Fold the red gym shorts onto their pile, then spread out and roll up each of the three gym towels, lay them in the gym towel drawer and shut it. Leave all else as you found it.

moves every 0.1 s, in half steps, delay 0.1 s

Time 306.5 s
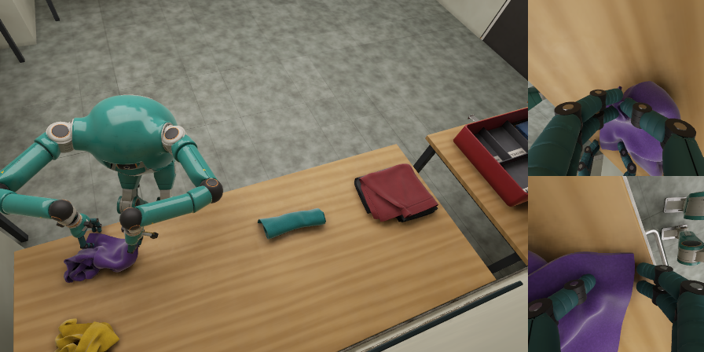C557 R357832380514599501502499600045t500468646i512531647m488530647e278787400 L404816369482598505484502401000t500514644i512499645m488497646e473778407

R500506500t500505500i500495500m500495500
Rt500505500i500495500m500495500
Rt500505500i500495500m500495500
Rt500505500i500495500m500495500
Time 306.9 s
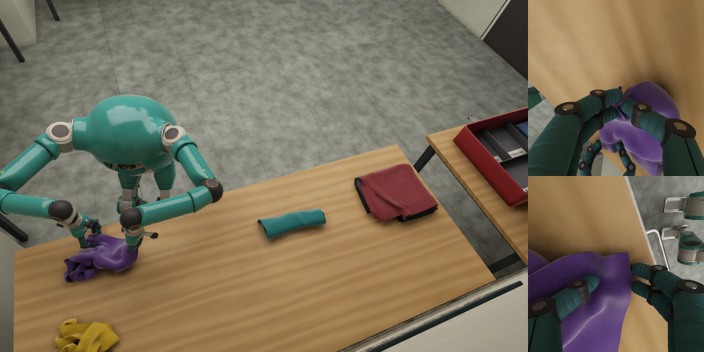C557 R357832380514599501502499600036t500472646i512526647m488524647e278787400 L404816369482598505484502401000t500514644i512499645m488497646e473778407

Rt500505500i500495500m500495500
Rt500505500i500495500m500495500
Rt500505500i500495500m500495500
Rt500505500i500495500m500495500
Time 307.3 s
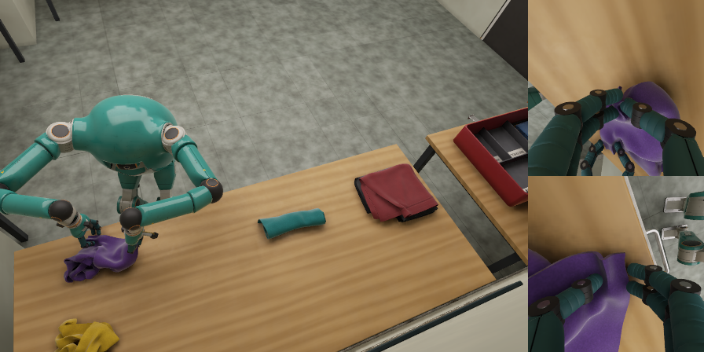C557 R357832380514599501502499600026t500477645i512520647m488519647e278787400 L404816369482598505484502401000t500514644i512499645m488497646e473778407

Rt500505500i500495500m500495500
Rt500505500i500495500m500495500
Rt500505500i500495500m500495500
Rt500505500i500495500m500495500
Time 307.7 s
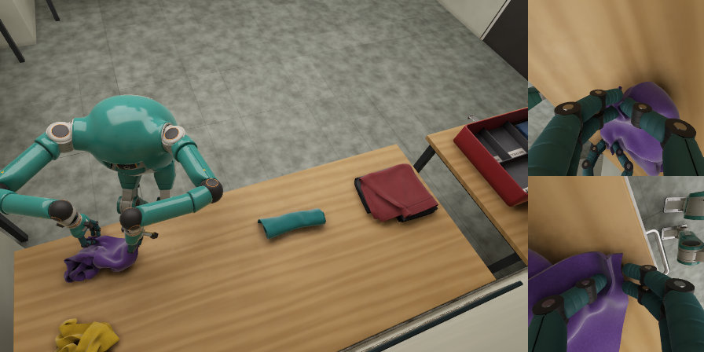C557 R357832380514599501502499600016t500481645i512515647m488513647e278787400 L404815369482598505484502401000t500514644i512499645m488497646e473778407

Rt500505500i500495500m500495500
Rt500505500i500494500m500494500
Rt500505500i500494500m500494500
Rt500503500i500493500m500494500
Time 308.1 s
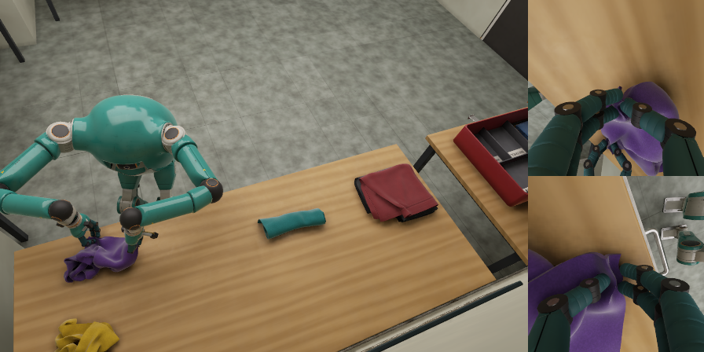C557 R357832380514599501502498600008t500485646i512512647m488509647e278787400 L404815369482598505484502401000t500514644i512499645m488497646e473778407

R500508500t500501499i500493499m500493499
Ri500492499m500494499
Rt500501499i500491498
R499506498m500496499
Ri500491498
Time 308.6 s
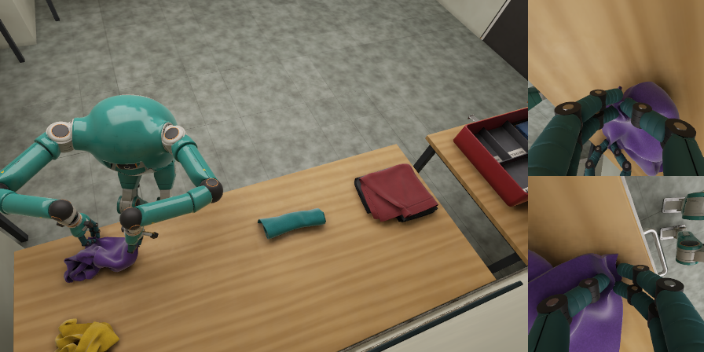C557 R357831380513599502502498600005t500484646i512509648m488503647e278787400 L404815369482598505484502401000t500514644i512499645m488497646e473778407

R499504498t500503499i500495498
Rt500515494i500487494m500489494
Rt500525487i500479489m500481489
Rt500531483i500475486m500477486
hold
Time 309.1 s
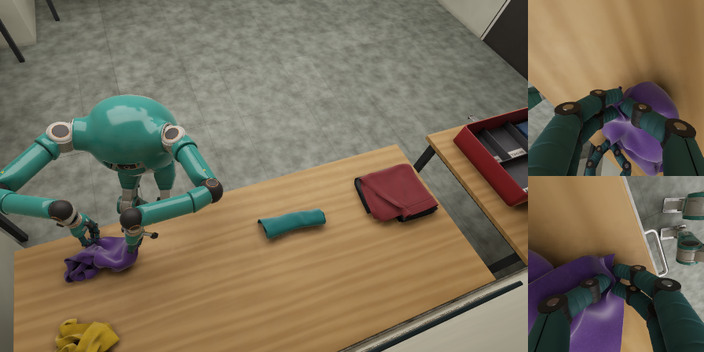C557 R357832380514599502502498600000t500486645i512504646m488500646e278787400 L404816369482598505484502401000t500514644i512499645m488497646e473778407

R500506500t500528484i500480489
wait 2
R499492498
R499482498
R501476497
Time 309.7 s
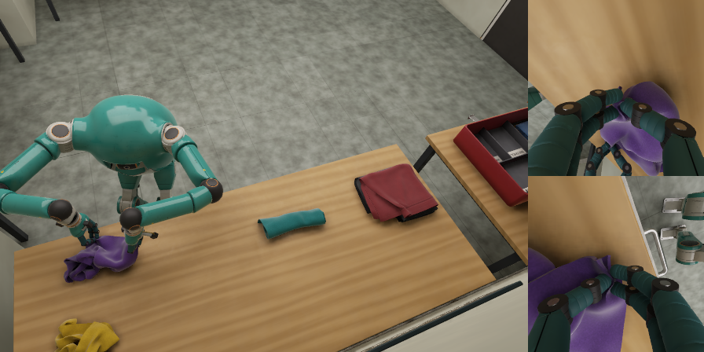C557 R357830380513599502502498600000t500486645i512501645m488500646e278786400 L404816369482598505484502401000t500514644i512499645m488497646e473778407

R501472497503498501500t500523488i500486492m500483490
R501470497t500517492i500490495m500487493
R502472499t500513495i500493497m500490496
R504472499
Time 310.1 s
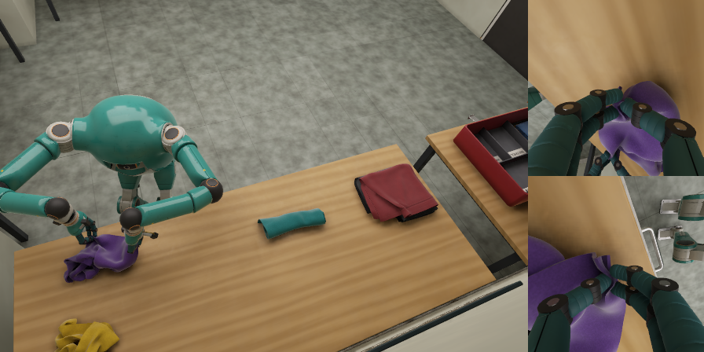C557 R357824380513599503501497600000t500486645i512501645m488500646e279784399 L404816369482598505484502401000t500514644i512499645m488497646e473778407

R501472497m500490495
R501472497
R501474497t500514494
R502484499
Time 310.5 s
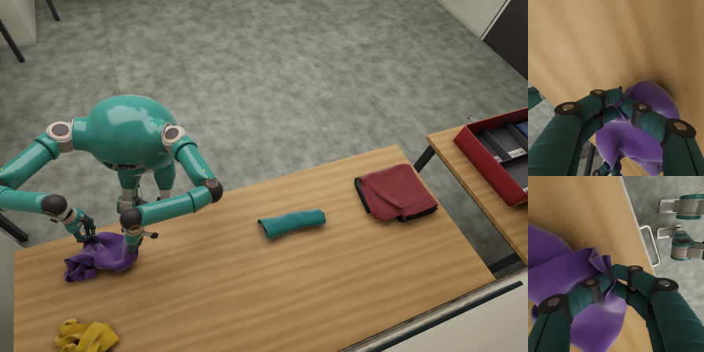C557 R357818379513599503501497600000t500486645i512502646m488501647e281781399 L404816369482598505484502401000t500514644i512499645m488497646e473778407

R500494500
hold
hold
R495476491492504501500 L499476496492496501500
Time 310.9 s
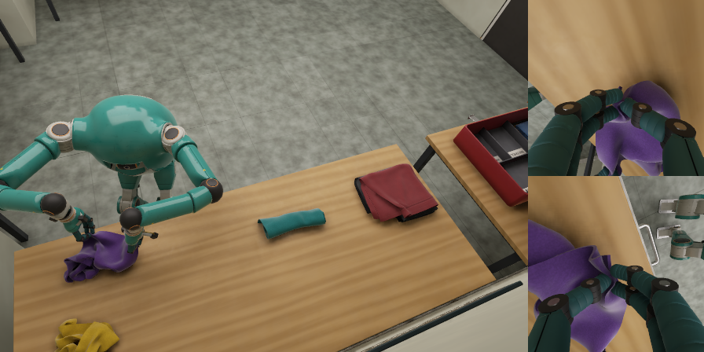C557 R357817379513599503501497600000t500486645i512502646m488501647e281780399 L404816369482598505484502401000t500514644i512499645m488497646e473778407

R492450484484508502500 L498452490483494500500
R492440484481510500500e497458510 L498440490481496500500
R489442483481510500500 L498442490481496500500
R489442481481510500500 L498442490481494500500
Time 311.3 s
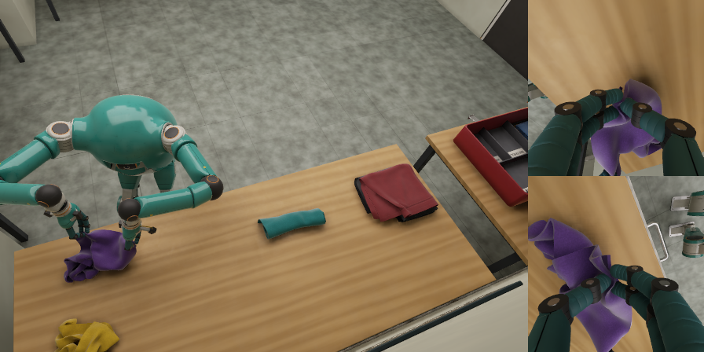C557 R356807376512599491507508599000t500486645i512502646m488501646e281774400 L403806367482598493487491401000t500514644i512500645m488497646e473774408

R491442482481510500500 L498444490482494498500
R492442484481508500500 L500444489482496498500
R492442484481508500500 L500442487481496500500
R493444479481506500500e498454518 L499444485481494500500e497470510
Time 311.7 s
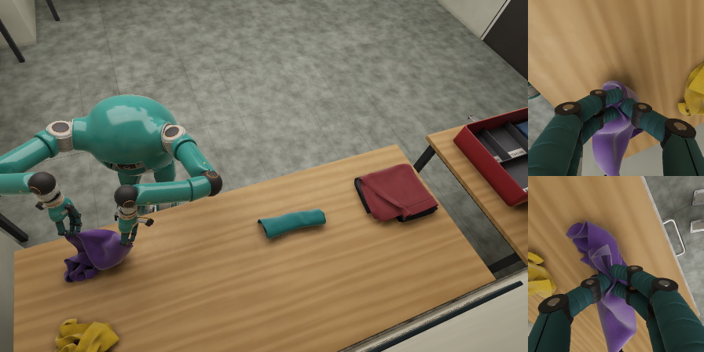C557 R354794371511597476513522597000t500486645i512502645m488501646e281767402 L403793364483596479491477403000t500514644i512500645m488497646e472769409

R495446474479502501500e499452520 L500446483481494500500
R495446474479498501500e502468512 L500448481481494500500
R497448474482498502500e506478506 L500448481480492503500
R497450474482500502500e506480506 L500450481480492503500i500507497
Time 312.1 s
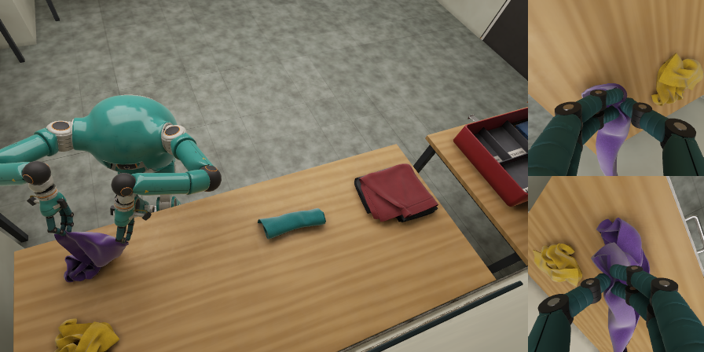C557 R352782365510592462514536592000t500486646i512501645m488500646e281759405 L403781360484592465496464407000t500514644i512500645m488497646e471763411

R497450475481500500500e505478509 L501448480481494500500
R497448474481498500500 L500446481481494500500
R494448472480498503500 L500448481481494500500
R497448474480498503500 L499448479479494501500i500507497
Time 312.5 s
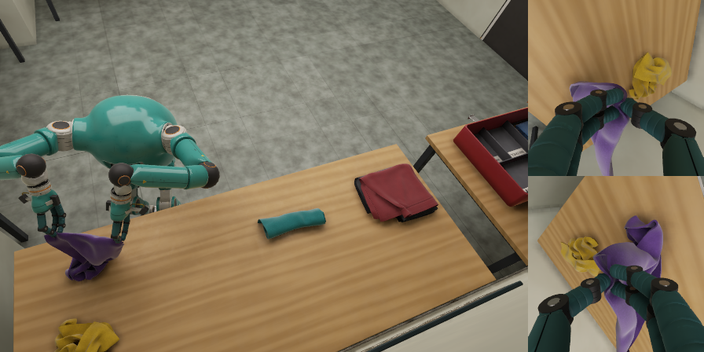C557 R351770359509586450513549586000t500485646i512501645m488500646e282755407 L403769356485586451501451413000t500514644i512500645m488497646e470759412

R497448474481500500500 L500450481479494501500
R495448474481500500500 L500448481482492502500
R495448474479498501500 L499446479482492502500
R497446474481498500500m500490495 L500444477481494500500
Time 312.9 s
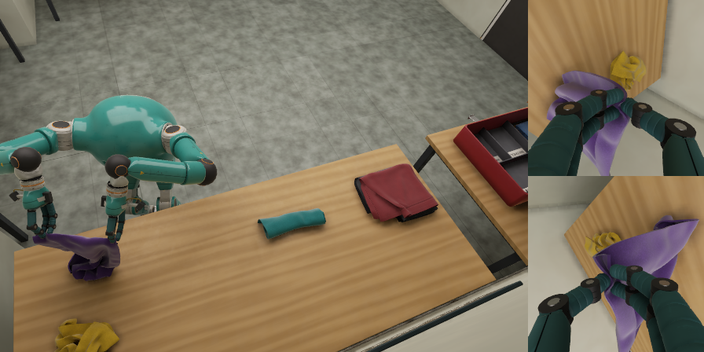C557 R350759353508578439512561579000t500485646i512501645m488500646e284751408 L403758351487578439506439421000t500514644i512500645m488497646e467755412

R497442474483500500500 L500444477483496500500
R497442475485500501500 L500444477485496501500
R497442475485500501500 L500442477485496501500
R496442472485500499500 L499442479485496499500e481472507
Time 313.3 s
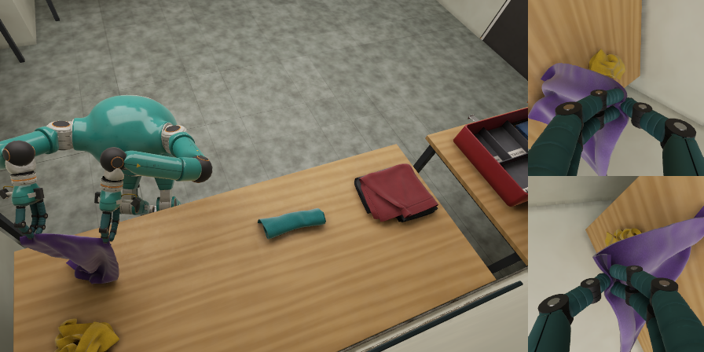C557 R350746347508571430511569571000t500485646i512501645m488500646e286748409 L403745346489570430509430429000t500514644i512500645m488498646e464751412

R498442471485500499500 L499442479485496499500
R499444473485500501500 L499442479485496499500
R499444473484500502500 L502444476485496499500
R498442471483500500500 L500442477484496502500
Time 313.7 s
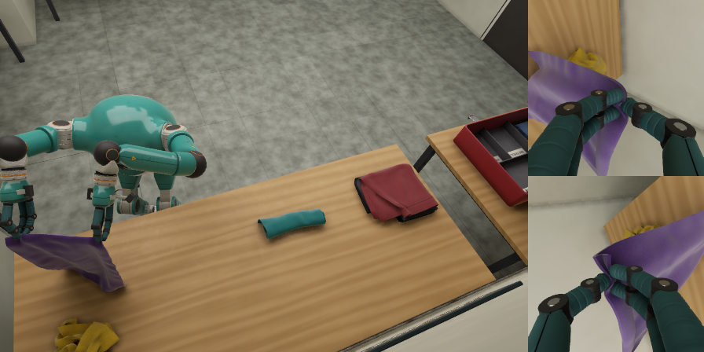C557 R349733341508563423511577563000t500485646i512501645m488500646e290744410 L403732341491562422510423437000t500514644i512500645m488498646e459745413

R497442474485500499500 L501442478484496502500
R499442473485500499500 L500442477485496499500
R499442473485500499500 L502442476485494499500
R499444473484500502500 L500442477485496499500
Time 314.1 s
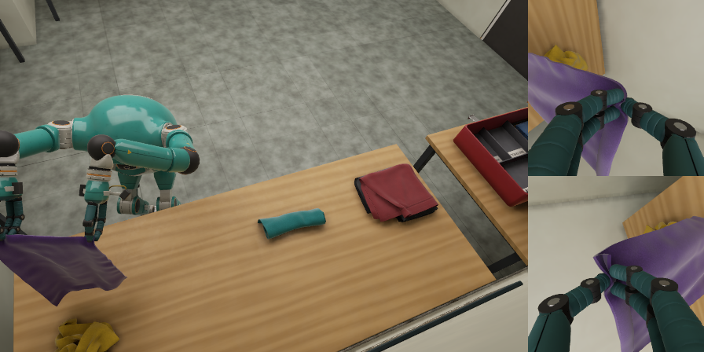C557 R349720334509554416511583555000t500485646i512501645m488500646e295740411 L403720335494553416512417446000t500514644i512500645m488498646e453741414

R499448475485500501500 L499444479485496501500
R499466485489500500500 L498466488
L499488496496498499500
hold
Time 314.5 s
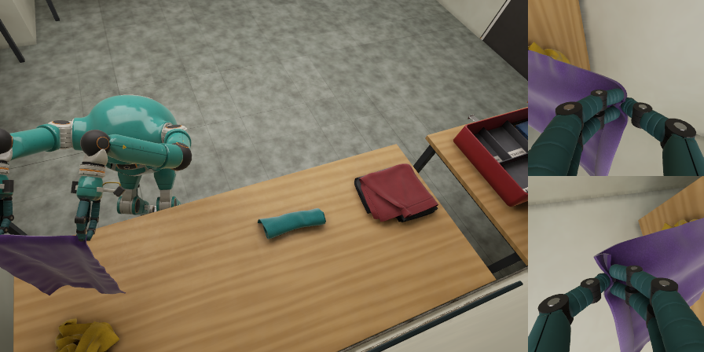C557 R349711330509547412510587548000t500485646i512501645m488500646e300737412 L403710332495547412514413453000t500514644i512500645m488498646e447737415

hold
hold
hold
hold
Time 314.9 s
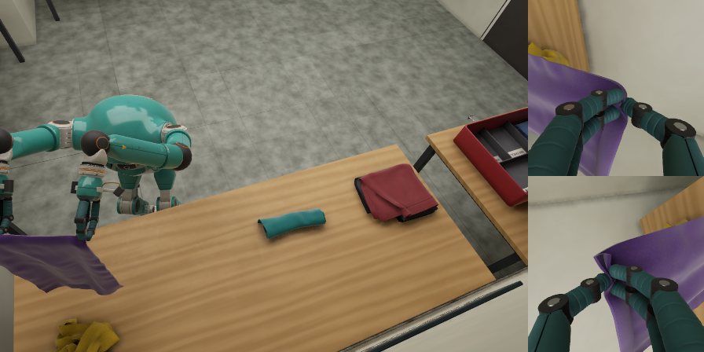C557 R349711330509546412511588547000t500485646i512501645m488500646e300737412 L403710332496546411513412454000t500514644i512500645m488498646e447737415

hold
hold
hold
hold
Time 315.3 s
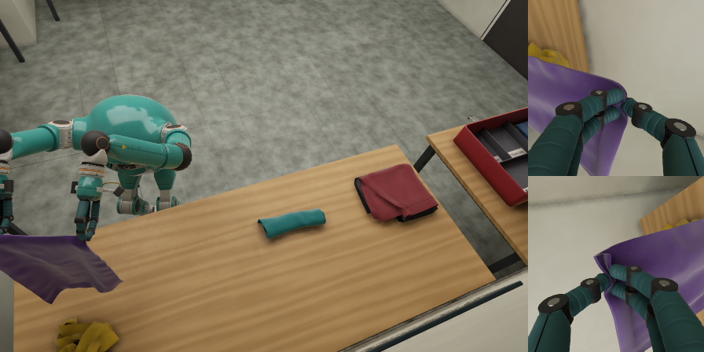C557 R349712330509546412511588547000t500485646i512501645m488500646e300737412 L403710332496546411513412454000t500514644i512500645m488498646e447737415

hold
hold
hold
hold
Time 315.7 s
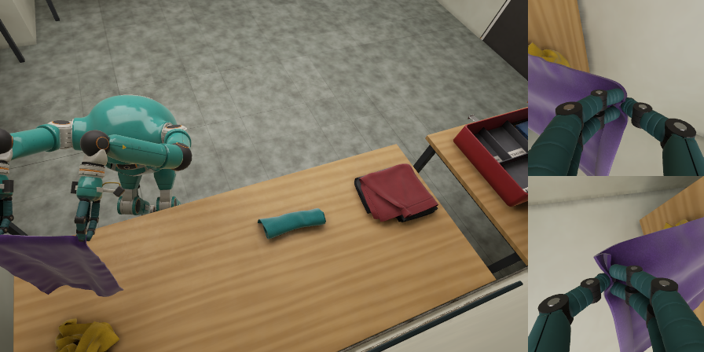C557 R349712330509547412511587547000t500485646i512501645m488500646e300737412 L403710332496546411513412454000t500514644i512500645m488498646e447737415

B501502502
B503507507
B506513514
B508518520
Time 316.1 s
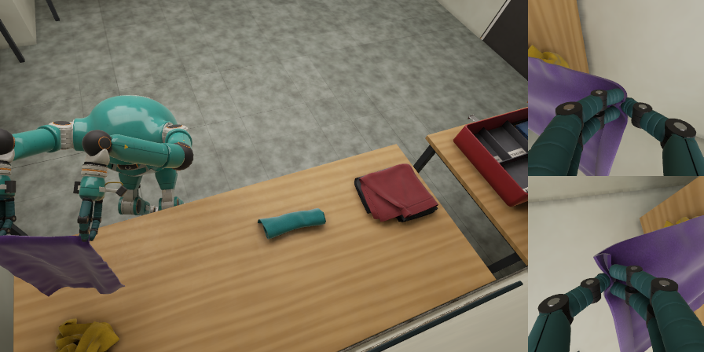C557 R352711329510546412510588547000t500485646i512501645m488500646e301737411 L406710332497546411514412454000t500514644i512500645m488498646e449737415

B511523525
R502500499 B512528529
B514531532
B515534535
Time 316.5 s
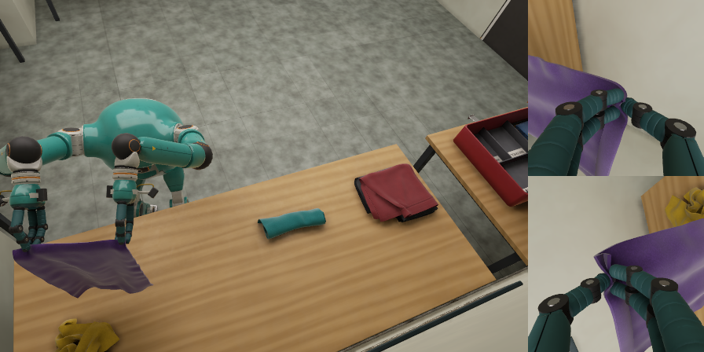C557 R377712324517547413506587548000t500485646i512501645m488500646e318737402 L431710330504546411518412455000t500514644i512500645m488498646e464737417

B516536538
B515537539
L503500501 B515536538
B515535537
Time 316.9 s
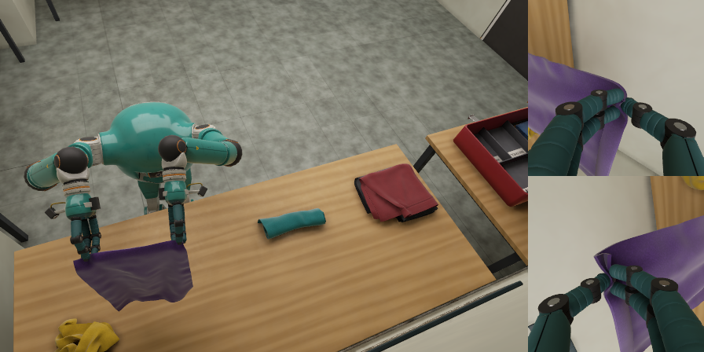C557 R414712319527547416501587549000t500485646i512501645m488500646e345737391 L467711332514546412523412457000t500514644i512500645m488498646e489737422

B515533535
B513530532
B512526528
B510522523
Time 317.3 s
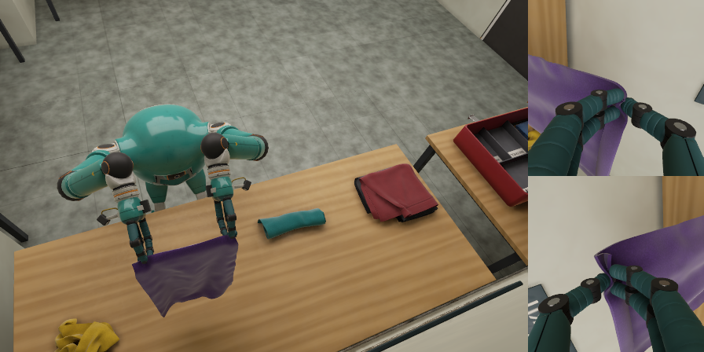C557 R447712319535547419496587548000t500485646i512501645m488500646e372737383 L498711337523546414527412460000t500514644i512500645m488498646e512737429

B507517518
B505511513
B503505507
hold
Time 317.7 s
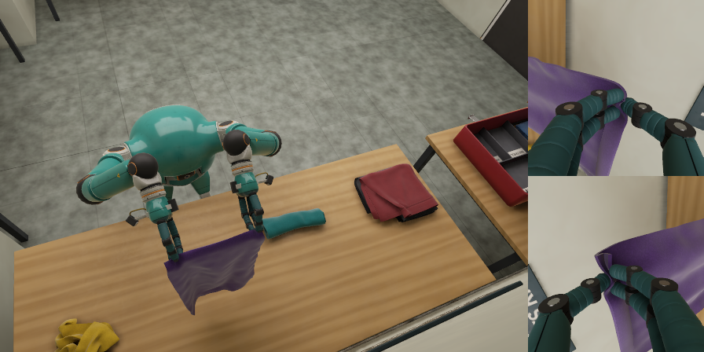C557 R462711321539547421493588548000t500486646i512501645m488500646e387737380 L513710341527546416529412462000t500514644i512500645m488498646e523737434

hold
hold
hold
hold
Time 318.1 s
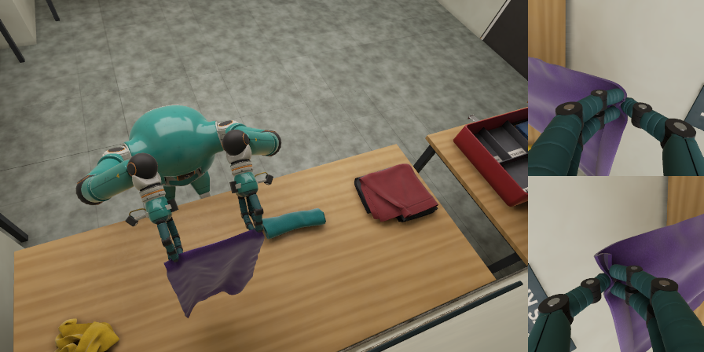C557 R462711320539546421493588548000t500486646i512501645m488500646e387737380 L512710341528546416529412461000t500514644i512500645m488498646e524737435

hold
hold
hold
hold
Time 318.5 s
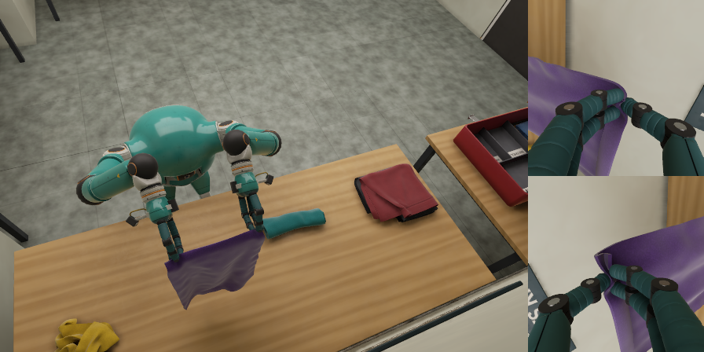C557 R462712320539546421493588548000t500486646i512501645m488500646e387737380 L512710341528546416529412461000t500514644i512500645m488498646e524737435

hold
hold
hold
hold
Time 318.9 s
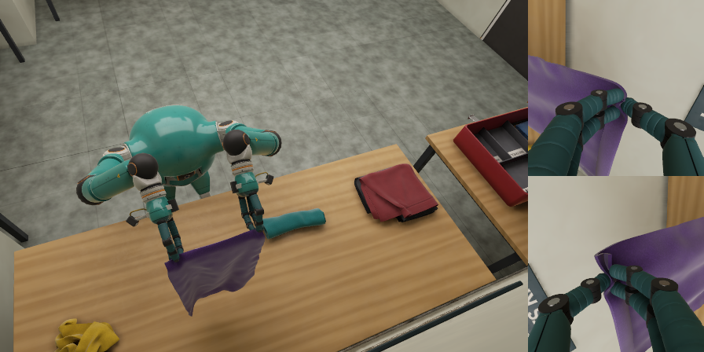C557 R462712320539547421493588548000t500486646i512501645m488500646e387737379 L512710341528546416529412461000t500514644i512500645m488498646e524737435

hold
hold
hold
hold
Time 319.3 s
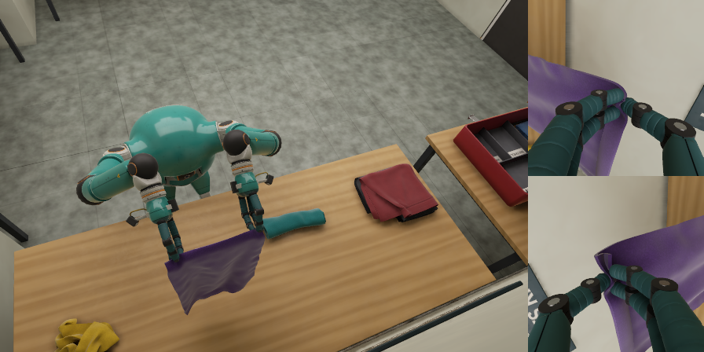C557 R462712320539546421493588548000t500486646i512501645m488500646e387737379 L512710341528546416529412461000t500514644i512500645m488498646e524737435

hold
hold
hold
hold
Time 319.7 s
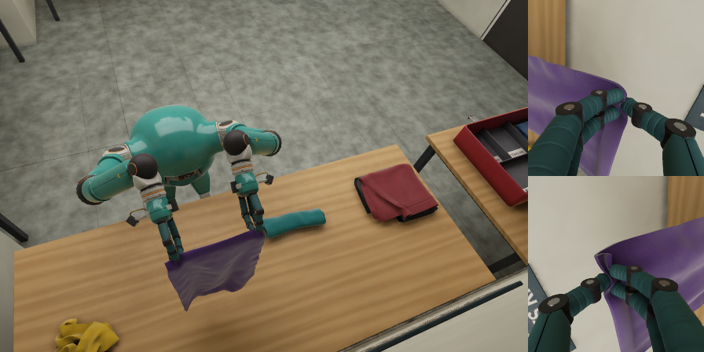C557 R462712320539546421493588548000t500486646i512501645m488500646e387737379 L512710341528546416529412461000t500514644i512500645m488498646e524737435

hold
hold
hold
hold
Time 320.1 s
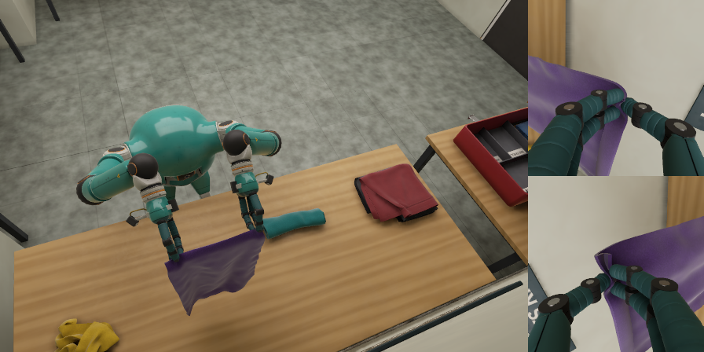C557 R462712320539546421493588548000t500486646i512501645m488500646e387737379 L512710341528546416529412461000t500514644i512500645m488498646e524737435

hold
hold
hold
hold
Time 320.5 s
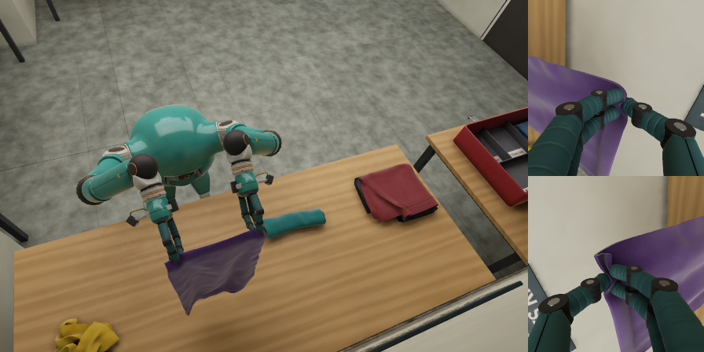C557 R462712320539546421493588548000t500486646i512501645m488500646e387737379 L512710341528546416529412461000t500514644i512500645m488498646e524737435

hold
hold
hold
hold
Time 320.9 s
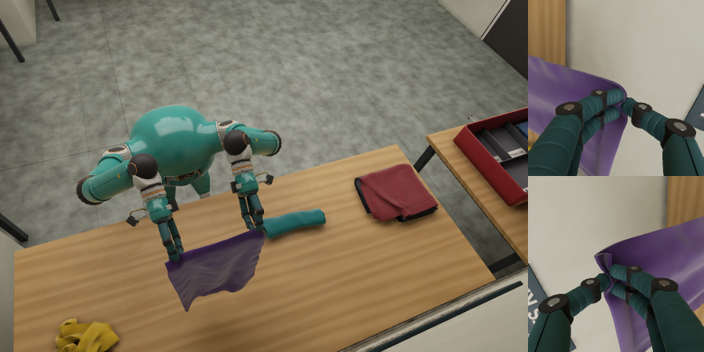C557 R462712320539546421493588548000t500486646i512501645m488500646e387737379 L512710341528546416529412461000t500514644i512500645m488498646e524737435

R507506485497500499500 L507506485497500499500
R512512468495500498500 L514512469495500498500
R515516460493502498500 L517518460492498496500
R516514462492502496500 L515516460492498496500
R518514466492500496500 L515514465493500498500
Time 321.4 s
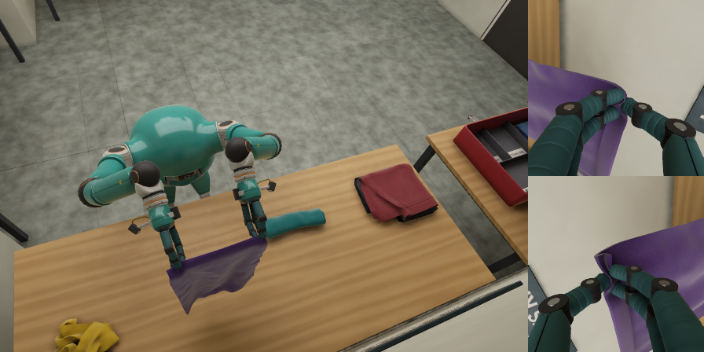C557 R464714315539544419494589545000t500486646i512501645m488500646e388739378 L515713336529543414528411465000t500514644i512500645m488498646e524739433

R514514463492500496500 L513512466493500498500
R514514463492502496500 L514514463492500496500
R514516463492502496500 L514516463492500496500
R515514465492500496500 L517516464492498496500
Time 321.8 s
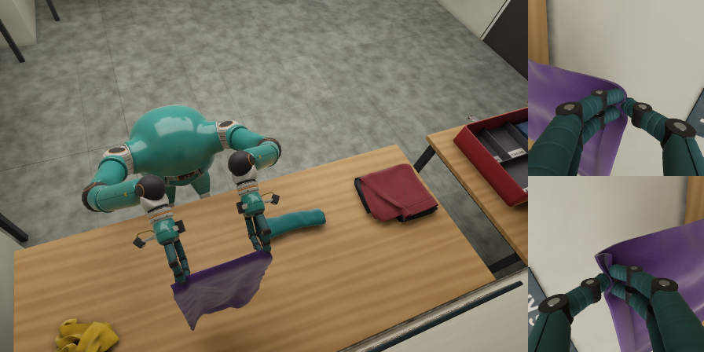C557 R467716307540538416497591540000t500485646i512501645m488500646e391742376 L518715328530538412526409469000t500514644i512500645m488498645e524743430

R514514463492500496500 L517516464492498496500
R516516462492502496500 L514514463492500496500
R515516465493502498500 L513516466493500498500
R510520480496500499500 L510520480
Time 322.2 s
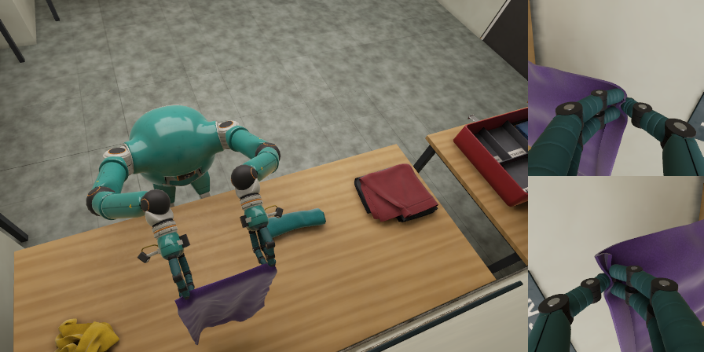C557 R471720299540533414500594535000t500485646i512501645m488500646e393746374 L521719320531533411524406474000t500514644i512500645m488498645e523746427

R502522493 L504524494
R498524501 L500524500
R499524503 L498524501
R496524508503500501500 L498524507
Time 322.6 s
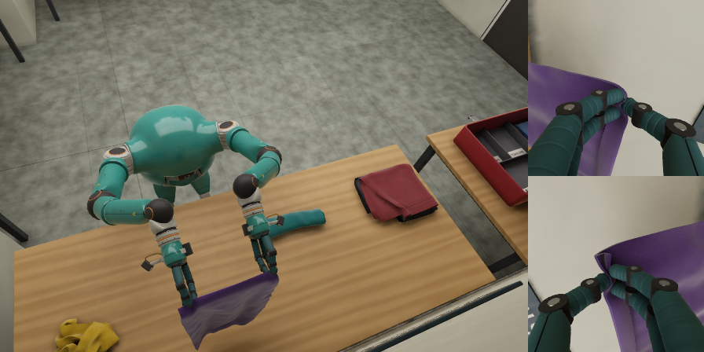C557 R472724296540531414500594534000t500485646i512501645m488500646e392749372 L522724317531531410524406476000t500514644i512500645m488498645e526749426

R494524513504500501500 L497526514504500501500
R492522518505500502500 L494524519505502502500
R492522518505498502500e478500497 L492524518506502504500e517500513
R492524518507498502500 L493524517508500504500
